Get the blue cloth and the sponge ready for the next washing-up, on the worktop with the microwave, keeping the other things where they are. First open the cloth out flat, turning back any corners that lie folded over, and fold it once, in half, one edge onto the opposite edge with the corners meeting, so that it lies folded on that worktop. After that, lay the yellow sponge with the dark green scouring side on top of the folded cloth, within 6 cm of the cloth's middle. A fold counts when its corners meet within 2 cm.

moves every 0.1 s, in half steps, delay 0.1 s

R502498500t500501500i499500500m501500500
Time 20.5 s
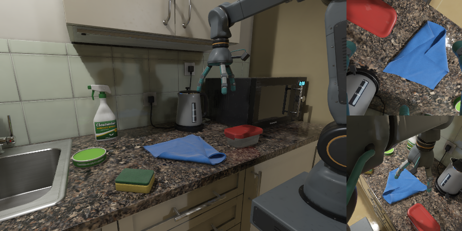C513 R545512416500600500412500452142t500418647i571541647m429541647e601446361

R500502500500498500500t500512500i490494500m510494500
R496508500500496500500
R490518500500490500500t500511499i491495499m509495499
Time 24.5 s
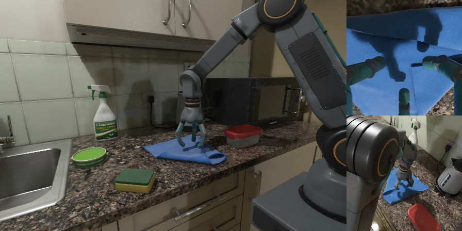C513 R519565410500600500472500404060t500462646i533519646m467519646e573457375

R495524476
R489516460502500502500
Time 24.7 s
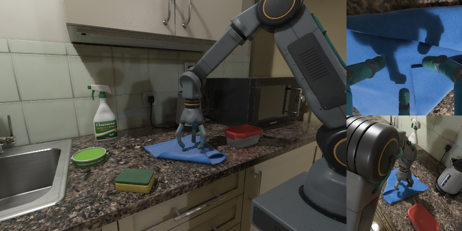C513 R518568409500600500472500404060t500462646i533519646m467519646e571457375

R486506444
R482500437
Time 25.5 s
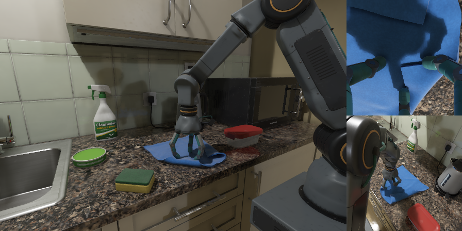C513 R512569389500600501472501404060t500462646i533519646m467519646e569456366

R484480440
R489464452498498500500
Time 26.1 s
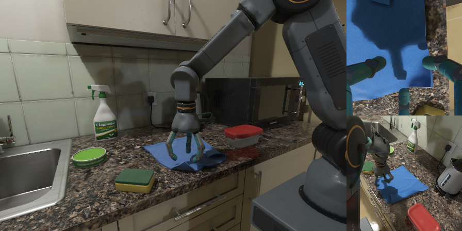C513 R512562382499600500475500403060t500462646i533519646m467519646e574453362

R548508573500494500500
R540524555
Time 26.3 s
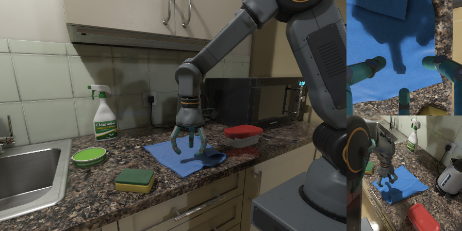C513 R516561389499600500477500403060t500462646i533519646m467519646e576453365

R529532535
R521534521
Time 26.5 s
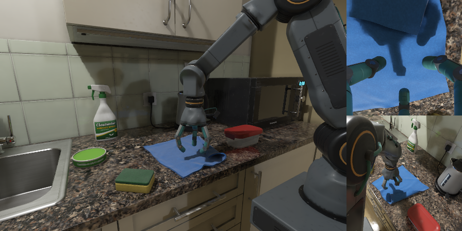C513 R519564394499600500478500403060t500462646i533519646m467519646e576453367

R514524510
hold
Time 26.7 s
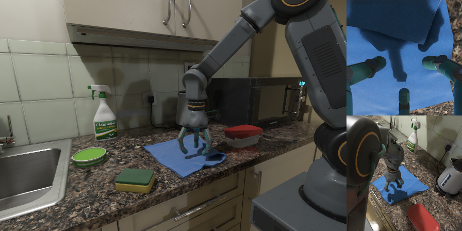C513 R521567395499600500478500402060t500462646i533519646m467519646e575454368

hold
hold
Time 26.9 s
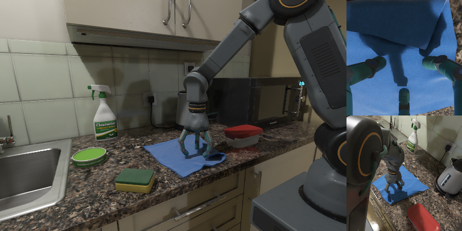C513 R521567395499600500478500402060t500462646i533519646m467519646e575454368

hold
R514504504500498498500t500504500i496498500m504498500
R530508509
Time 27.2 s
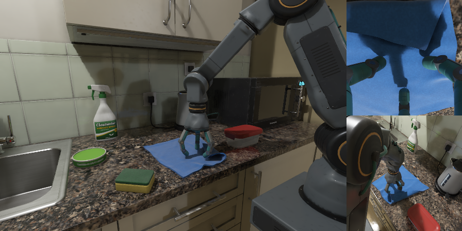C513 R521567395499600500478500402060t500462646i533519646m467519646e575454368

R548508515i496498500m504498500
R559504520t500504500i496498500m504498500
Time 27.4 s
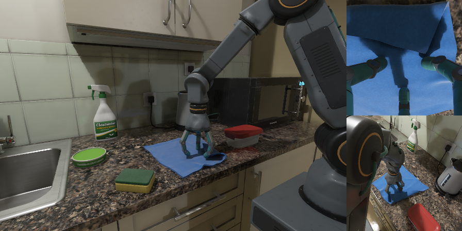C513 R525569396500600500479500402052t500466646i529517646m471517646e577453368

R567498520
R565492520500504500500t500506499i492495498m508495498
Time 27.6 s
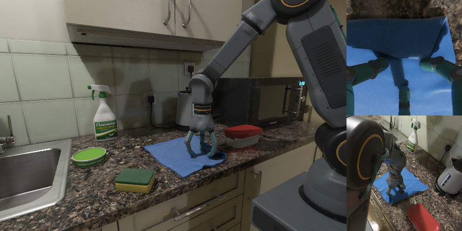C513 R530569398500600500479500402048t500468646i527516646m473516646e580452369

R552486515500516500500t500501500i499499500m501499500
R536478511500530500500t500506498i491495497m509495497
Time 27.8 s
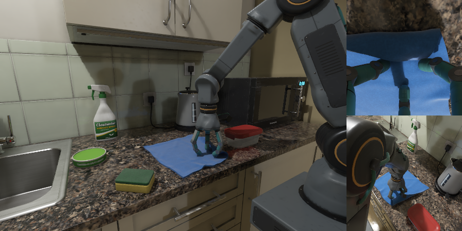C513 R535568399500600500476500403040t500471646i524514645m476514645e583451368

R522472507500540500500t500499501i503501501m497501501
R516468502500544498500
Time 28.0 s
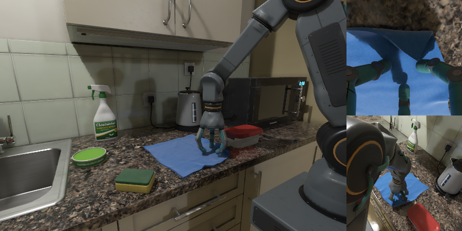C513 R537566400500600500468500405037t500472645i522513645m478513645e586450367

R510470498500546498500i505503502m495503502
R506474492500546500500
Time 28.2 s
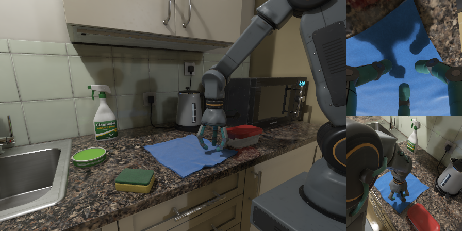C513 R538563400500600500453500412043t500470646i526514646m474514646e588449366

R502480486500544500500
R501484480500544500500
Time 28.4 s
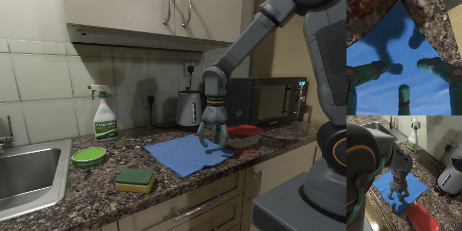C513 R539562399500600500444500417044t500470646i526515647m474515647e589449365

R497486474500546500500
R495490468500546500500
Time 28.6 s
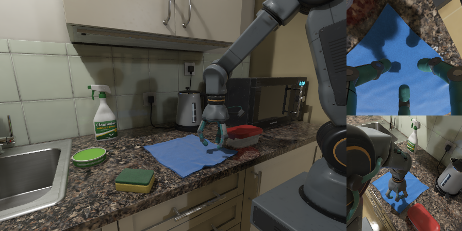C513 R538560397500600500431500427045t500470646i526515647m474515647e590448364

R495492466498546500500
R495492466498546500500
